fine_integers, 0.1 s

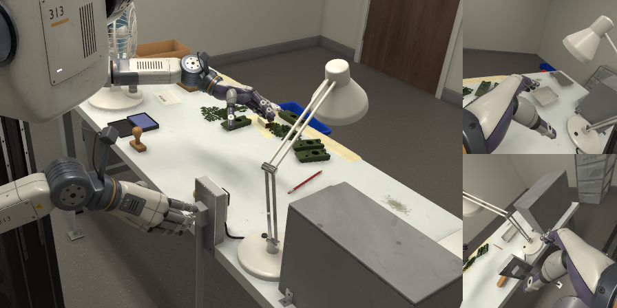R 312 -4 248, -4 86 -52, 98 -8 -20, 96, tips 15 -12 123, 21 106 124, 4 106 125, -13 107 122, -28 104 102. L 335 441 225, 59 -58 -56, -75 -65 -12, 96, tips 15 12 123, 21 -106 124, 4 -106 125, -13 -107 122, -28 -104 102. Base. Camera 721 -779 870, -29 81 -51, 93 36 4
31233,-440,24787,-17069,-14036,-7471,9600,1493,-1193,12310,2112,10564,12424,394,10617,12530,-1256,10667,12163,-2815,10435,10223,33549,44092,22532,22809,-11225,12858,9600,1502,1196,12309,2112,-10563,12425,398,-10617,12530,-1257,-10692,12153,-2815,-10436,10223,0,0,0

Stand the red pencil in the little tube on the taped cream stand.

31276,-468,24760,-17067,-14030,-7467,9600,1493,-1192,12310,2113,10562,12425,393,10616,12531,-1256,10666,12164,-2815,10434,10224,33573,44059,22552,22823,-11222,12858,9600,1502,1195,12310,2112,-10563,12425,398,-10616,12531,-1257,-10692,12153,-2815,-10436,10223,-1144,797,-557
